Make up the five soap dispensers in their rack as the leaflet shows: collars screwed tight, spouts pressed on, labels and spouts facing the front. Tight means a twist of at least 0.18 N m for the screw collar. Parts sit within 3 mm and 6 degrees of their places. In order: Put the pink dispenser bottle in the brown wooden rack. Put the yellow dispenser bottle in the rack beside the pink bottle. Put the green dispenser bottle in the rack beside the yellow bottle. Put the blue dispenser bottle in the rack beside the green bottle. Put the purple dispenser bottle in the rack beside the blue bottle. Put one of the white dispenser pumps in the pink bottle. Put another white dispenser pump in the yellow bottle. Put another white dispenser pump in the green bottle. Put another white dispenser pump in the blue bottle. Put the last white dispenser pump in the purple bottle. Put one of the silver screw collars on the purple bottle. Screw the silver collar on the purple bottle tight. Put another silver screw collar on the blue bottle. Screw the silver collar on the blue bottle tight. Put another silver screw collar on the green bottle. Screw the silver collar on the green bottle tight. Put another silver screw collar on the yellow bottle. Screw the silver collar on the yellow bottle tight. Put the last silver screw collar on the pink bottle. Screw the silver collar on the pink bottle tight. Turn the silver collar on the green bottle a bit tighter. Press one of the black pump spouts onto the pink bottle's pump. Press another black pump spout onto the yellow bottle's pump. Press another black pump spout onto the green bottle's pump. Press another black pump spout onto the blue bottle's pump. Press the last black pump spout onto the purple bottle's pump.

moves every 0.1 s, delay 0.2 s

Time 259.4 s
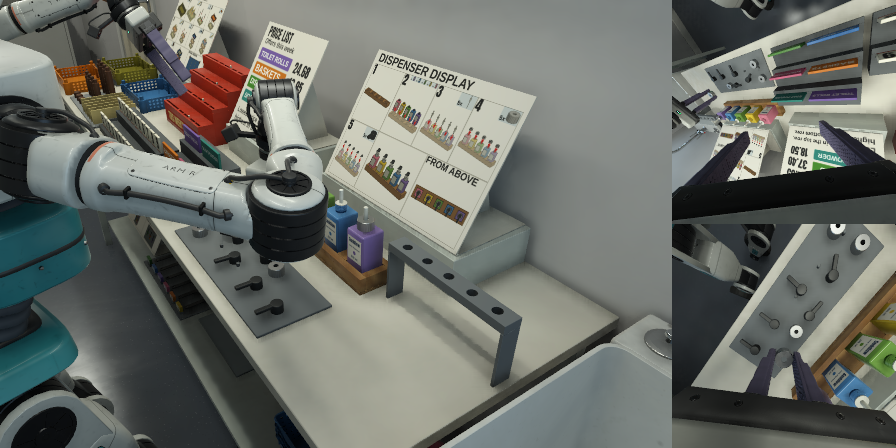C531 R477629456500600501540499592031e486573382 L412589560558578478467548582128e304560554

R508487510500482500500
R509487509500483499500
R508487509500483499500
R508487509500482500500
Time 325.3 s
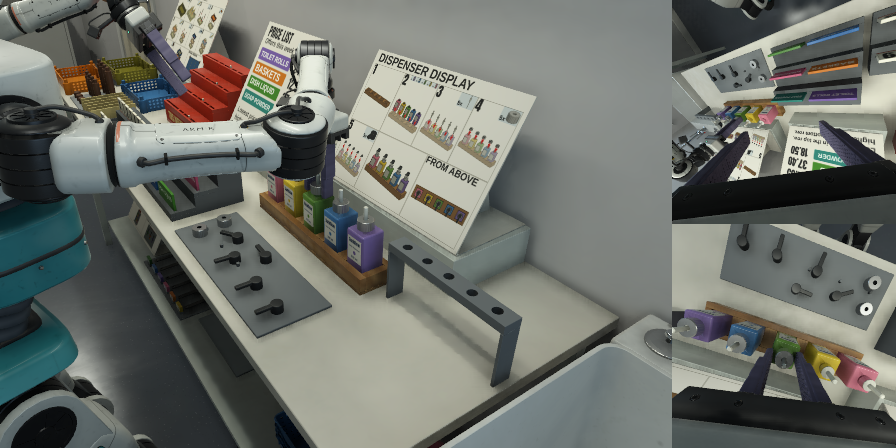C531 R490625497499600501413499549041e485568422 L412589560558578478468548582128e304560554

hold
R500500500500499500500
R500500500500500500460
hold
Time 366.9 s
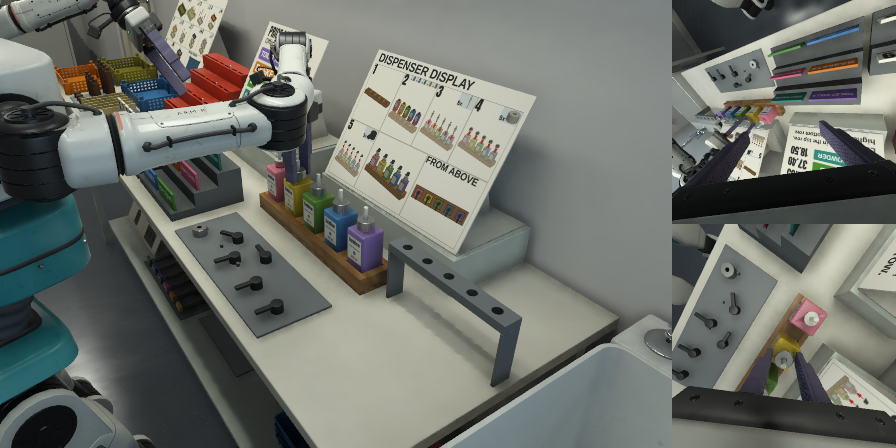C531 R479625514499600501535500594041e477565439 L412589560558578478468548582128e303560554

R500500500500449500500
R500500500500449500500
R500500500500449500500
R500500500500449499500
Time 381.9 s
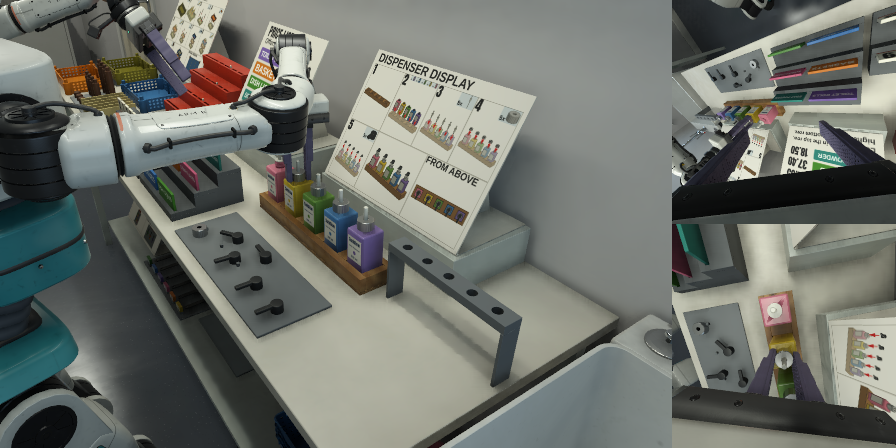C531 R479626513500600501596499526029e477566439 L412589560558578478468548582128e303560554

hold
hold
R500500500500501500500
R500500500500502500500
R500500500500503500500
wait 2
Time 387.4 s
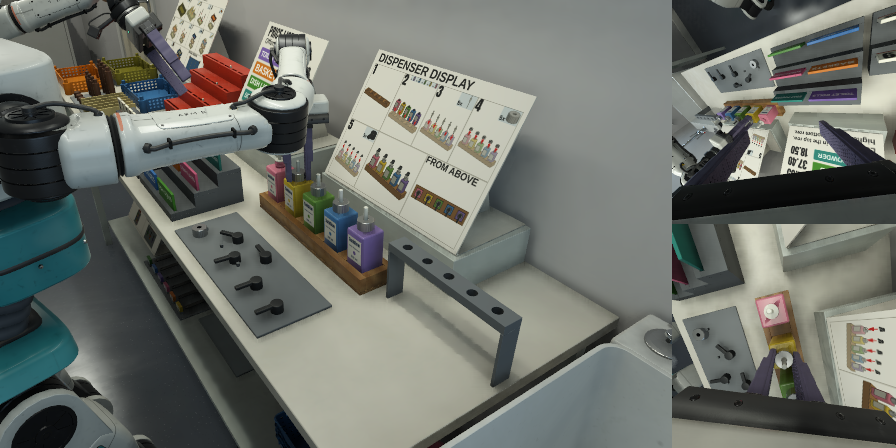C531 R479626513500600501598499517029e477566439 L412589560558578478468548582128e303560554

hold
hold
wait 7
R500500500500501500500
hold
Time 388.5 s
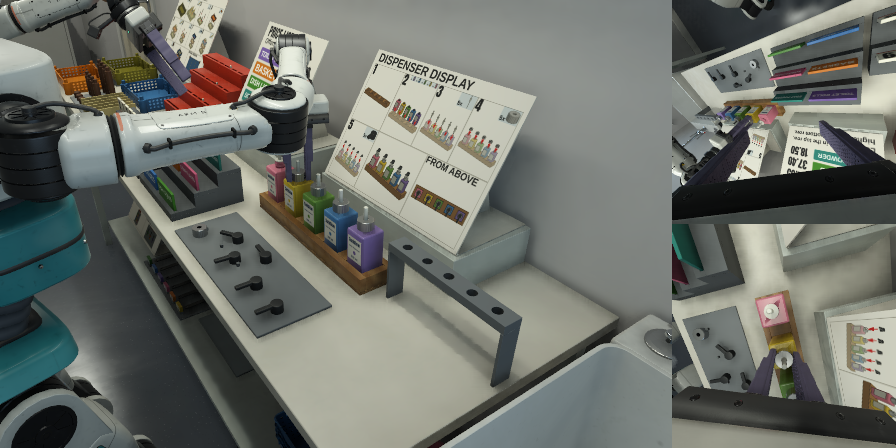C531 R479626513500600501598499519029e477566439 L412589560558578478468548582128e303560554

R500500500500501500500
hold
hold
R500500500500501500500
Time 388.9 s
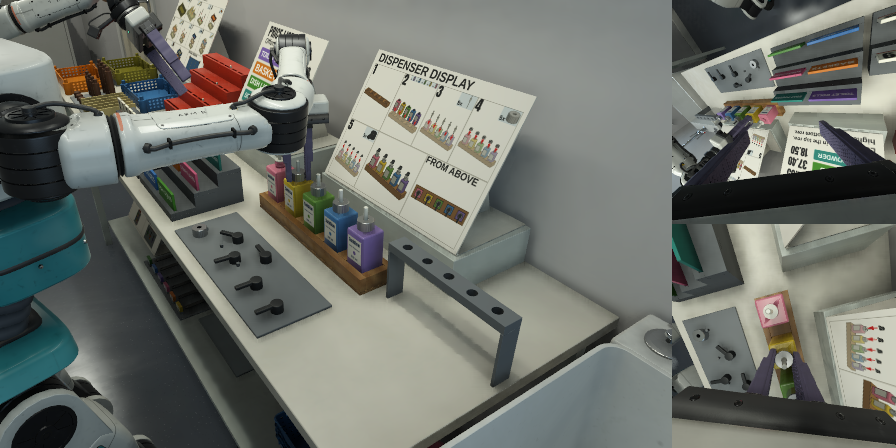C531 R479626513500600501598499518029e477566439 L412589560558578478468548582128e303560554

R500500500500502500500
hold
hold
R500500500500502500500
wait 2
R500500500500502500500
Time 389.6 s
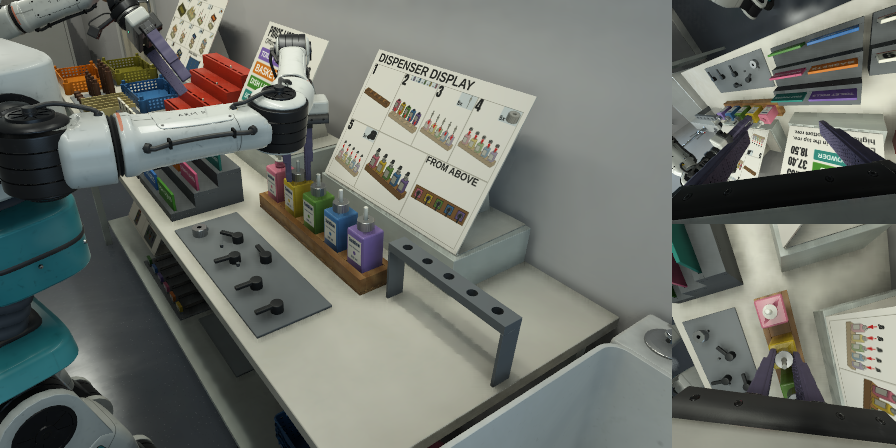C531 R479626513500600501599499516029e477566439 L412589560558578478468548582128e303560554

hold
hold
R500500500500502500500
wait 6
R500500500500502500517
hold
hold
hold
R500500500500501500500
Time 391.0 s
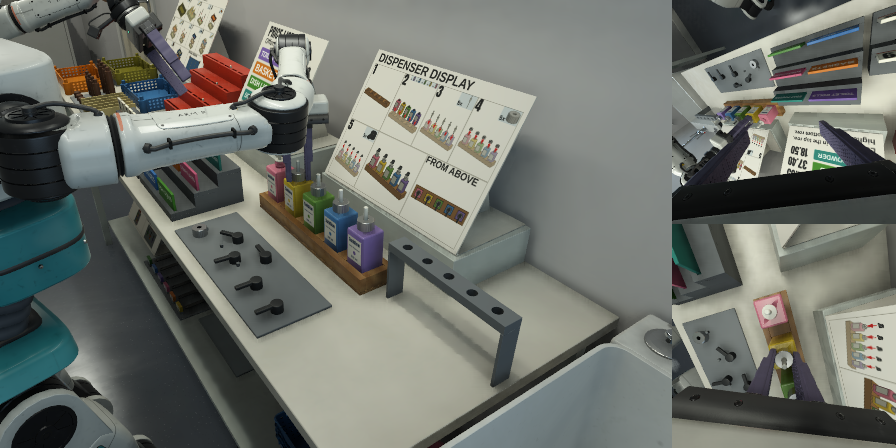C531 R479626513501600501599499515035e477566439 L412589560558578478468548582128e303560554

hold
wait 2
R500493500
R500484500
R499473500
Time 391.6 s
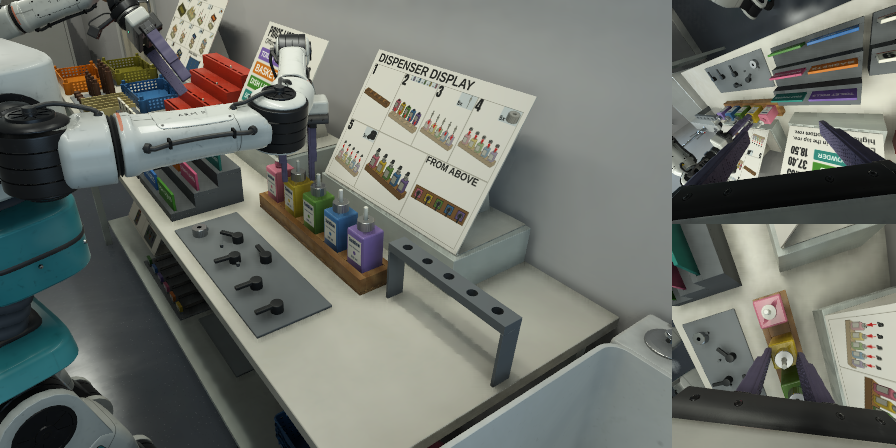C531 R479626513500600501599499514046e477566439 L412589560558578478468548582128e303560554

R497468499500498500500
R490476497500491500500
R483488496500484500500
R479497495499482500500
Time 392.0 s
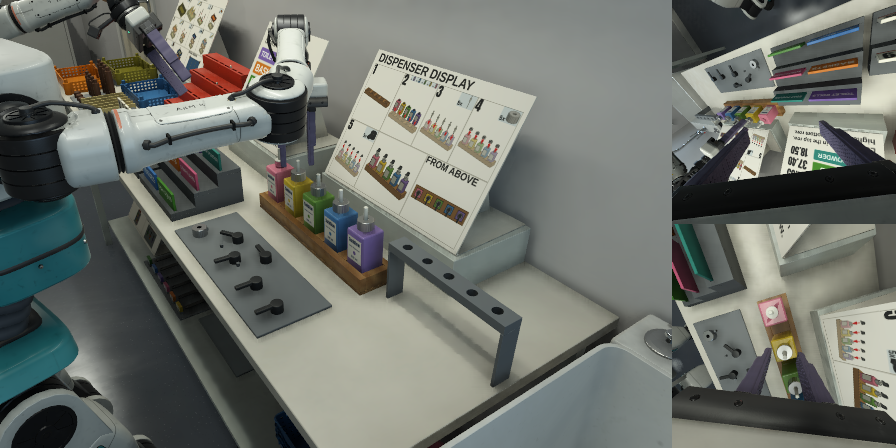C531 R478614513501600501599499517046e477561439 L412589560558578478468548582128e303560554

R478500494499482500500
R478502494500481500500
R478503495500481501500
R477505495500482501500
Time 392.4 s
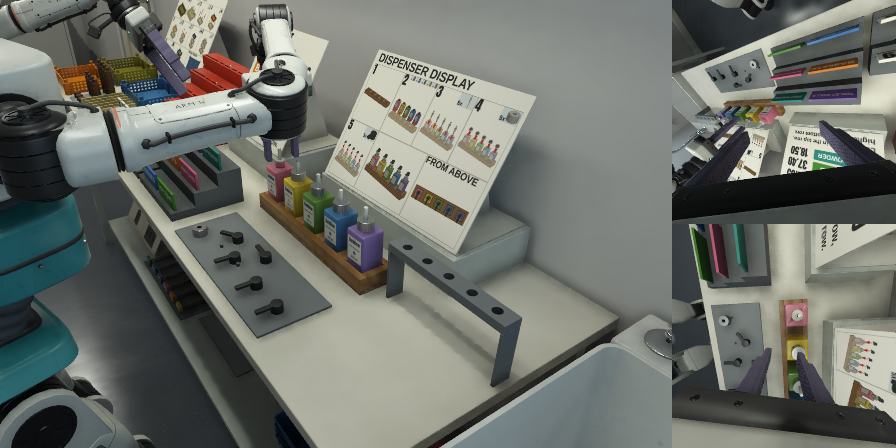C531 R468613510501600501590499544046e478561438 L412589560558578477468548582128e303560554

R476507494500482500500
R476509493499482500500
R476510493499482501500
R476512494500481501500
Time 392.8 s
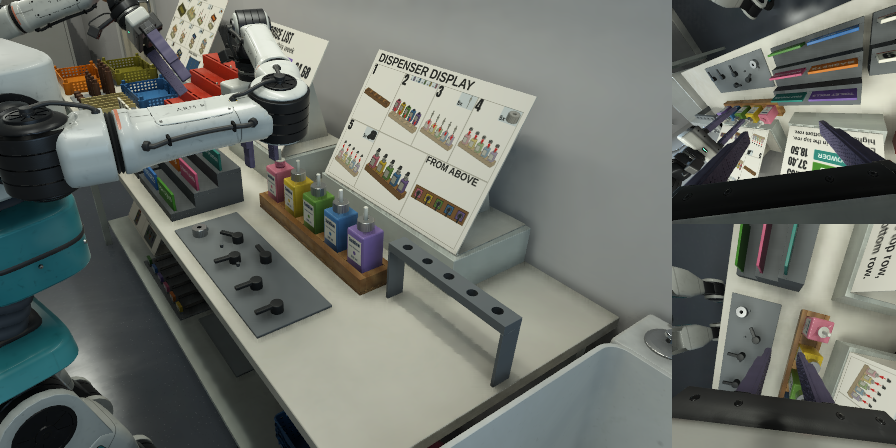C531 R458615508501600501574499568046e478563437 L412589560558578478468548582128e303560554

R475514494500481500500
R475516494500482500500
R475516495500482501500
R475516495499482501500
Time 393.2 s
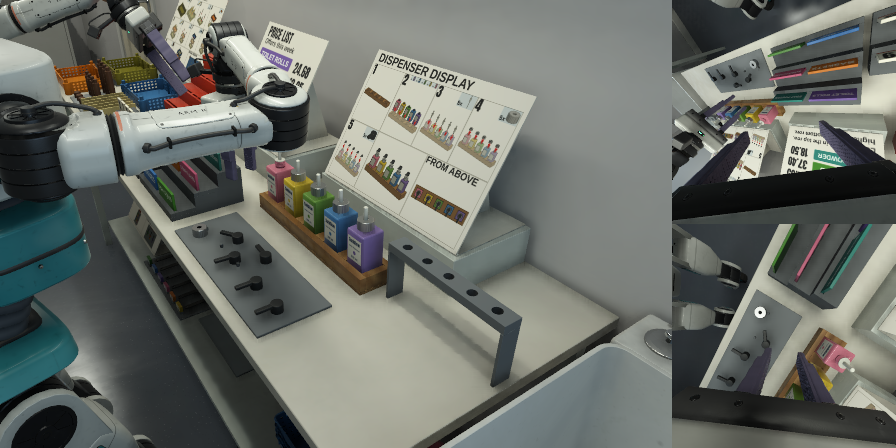C531 R447621505500600501551499586046e478566438 L412589560558578478468548582128e303560554

R475516495500482500500
R475515494500482500500
R475516494500481500500
R477517496500481500500
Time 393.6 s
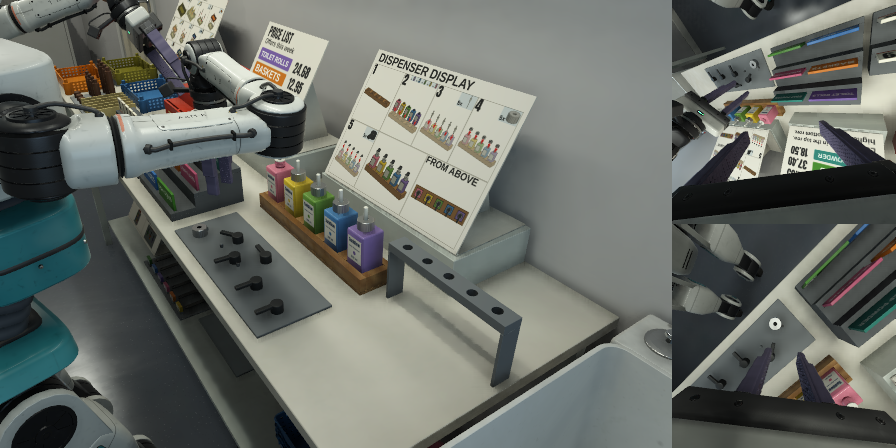C531 R436628503500600501525499597046e476570441 L412589560558578478468548582128e303560554

R480520496500482501500
R486524497500484501500
R493525498500486500500
R497520499500489500500
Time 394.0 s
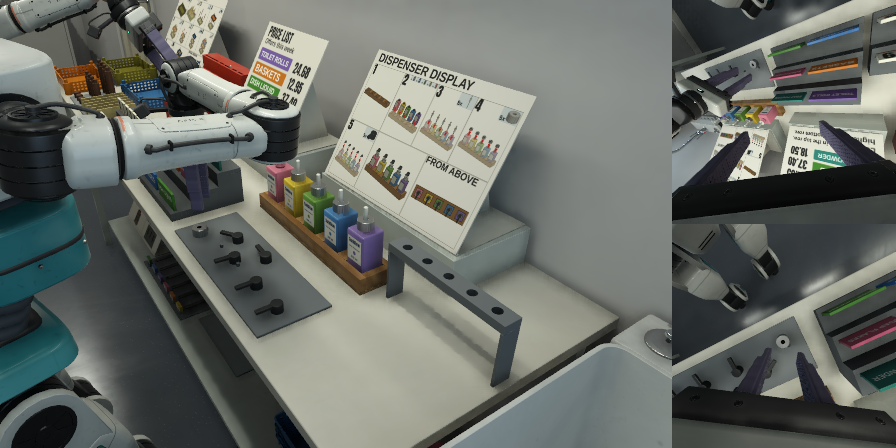C531 R426637501499600501497499600046e473574443 L412589560558578478468548582128e303560554

R499514500500493500500
R500507500500497500500
R500502500
hold
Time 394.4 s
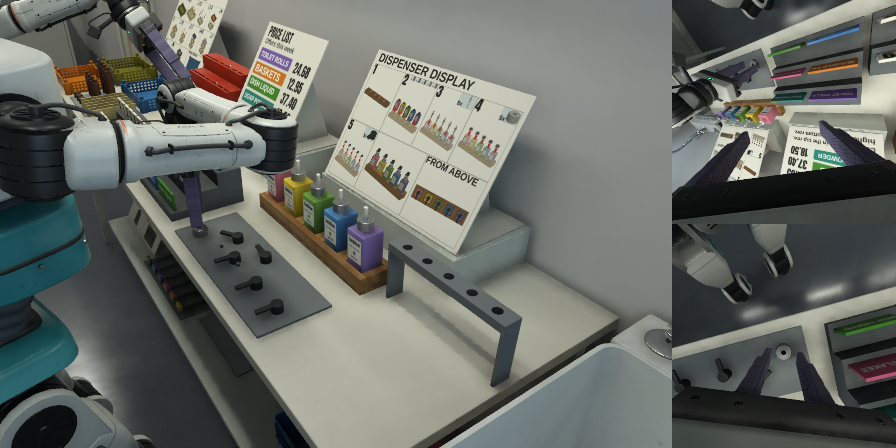C531 R425645501500600500482500598046e473577443 L412589560558578478468548582128e303560554

hold
R500501500
R500503500
R500505499
R500506499
R501506500500500500503
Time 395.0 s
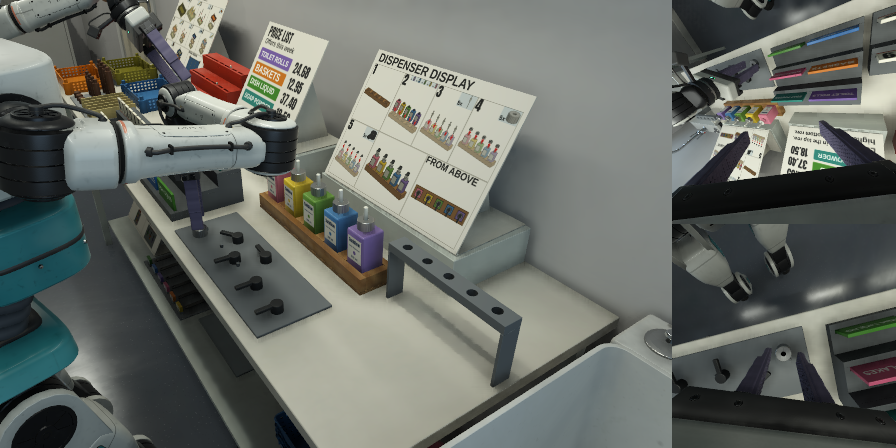C531 R425646501499600500482500598046e473578443 L412589560558578478468548582128e303560554

R501505500
R501505500
R500506500
R500506499500500500495
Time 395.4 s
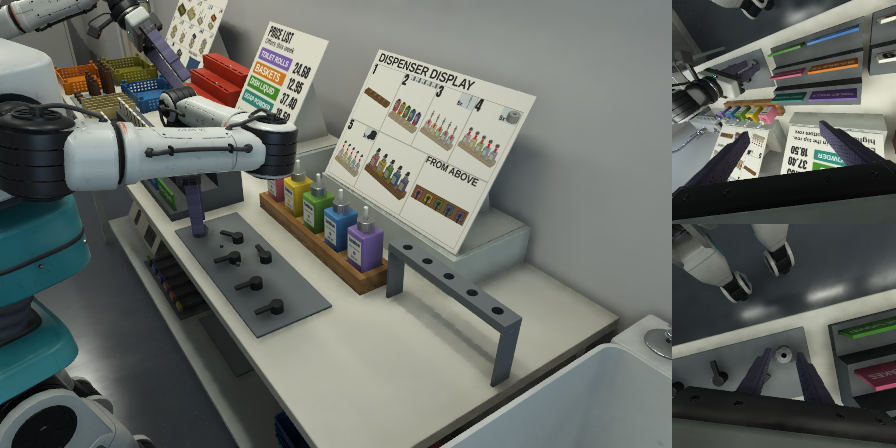C531 R425648501499600500482500598047e473579443 L412589560558578478468548582128e303560554

R500505499
R500505500
R500505500501500500500
R500504500
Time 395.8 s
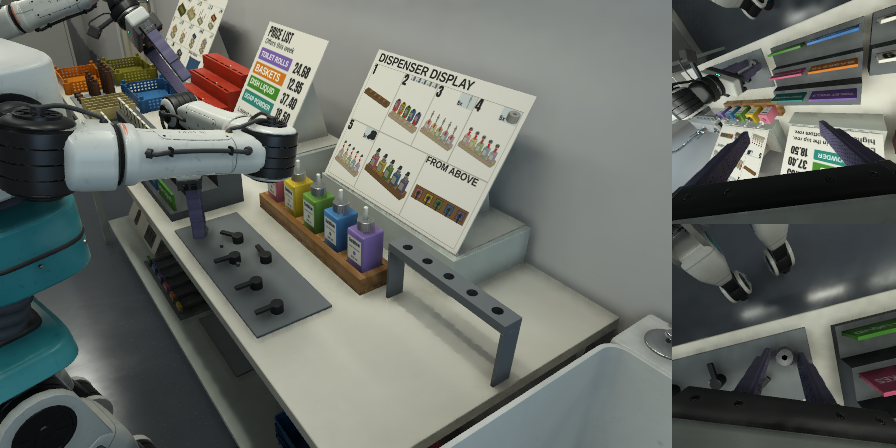C531 R425651501499600500482500598044e473580443 L412589560558578478468548582128e303560554

hold
R500501500
hold
hold
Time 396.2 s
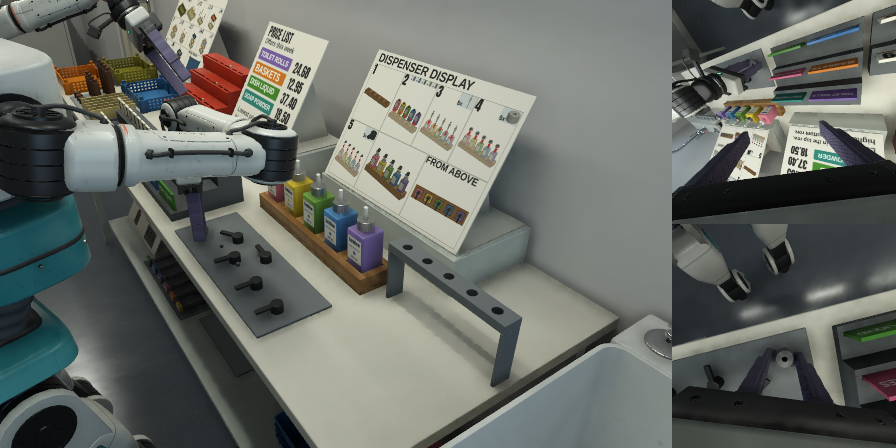C531 R425652501499600501482499598044e473581442 L412589560558578478468548582128e303560554

R500500500500500500460
R500500500500500500460
R500500500500500500460
hold
R501500497499500500490
R501500497499500500490
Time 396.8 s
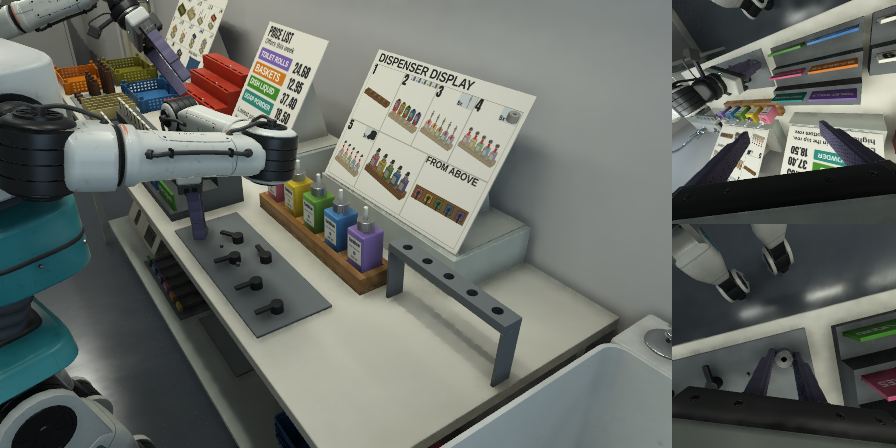C531 R425652501499600502482498598031e473581442 L412589560558578477467548582128e303560554

R501500497499501500490
hold
R502500497499500499500
hold
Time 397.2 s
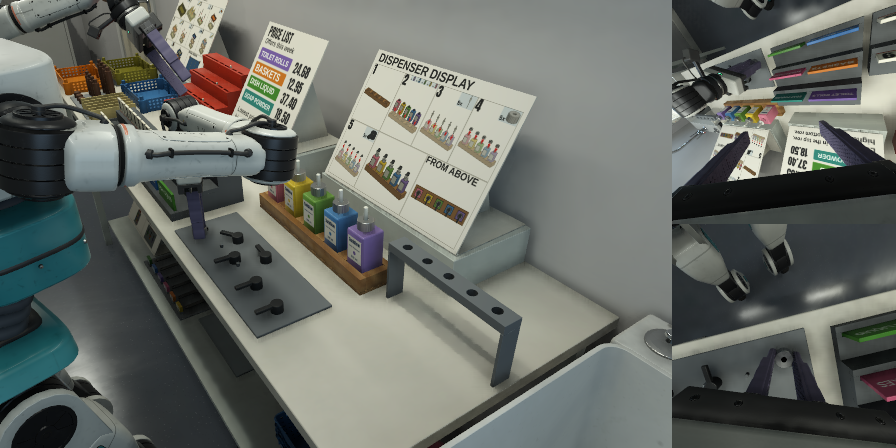C531 R425652501499600502482498598031e473581442 L412589560558578477468548582128e303560554

hold
hold
hold
R501494497
R502486497
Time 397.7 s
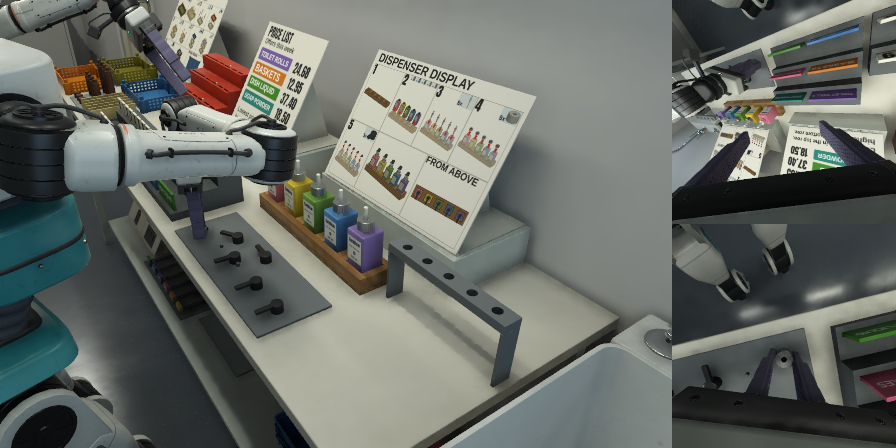C531 R425652501499600502481498598031e473581442 L412589560558578477468548582128e303560554

R503477500500500499500
R504471503500498500500
R510471507499493500500
R516473511499488500500
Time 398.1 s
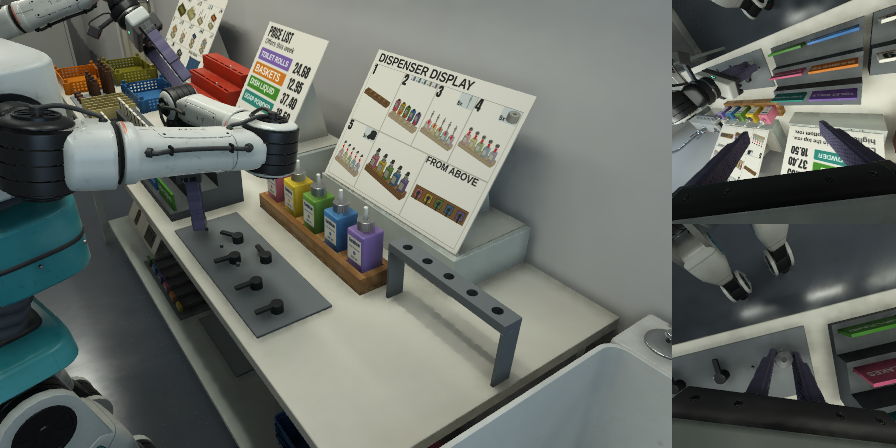C531 R426643501500600501480499598031e474576443 L412589560558578478468548582128e303560554

R520475514500485500500
R522476516500484500500
R523476516500484500500
R522477516500484500500
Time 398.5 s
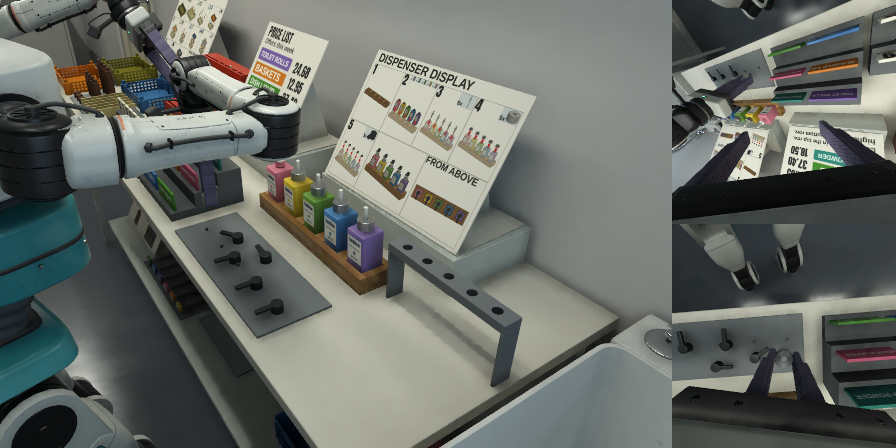C531 R434631507499600500460499592031e474569443 L412589560558578478468548582128e303560554

R522477516500484499500
R523477516500484499500
R523477516500484499500
R523477516500484500500
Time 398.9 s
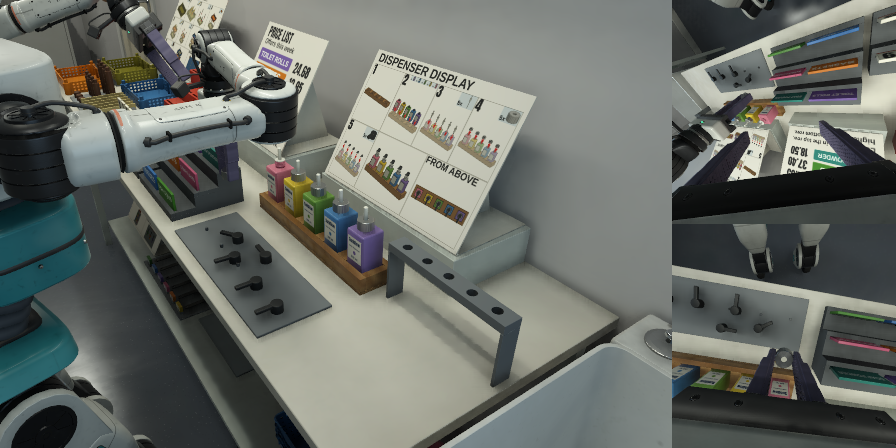C531 R444621514499600500438500579031e473563445 L412589560558578478467548582128e303560554

R524479516500484500500
R525482517500484499500
R526487519501484499500
R527493520501484499500
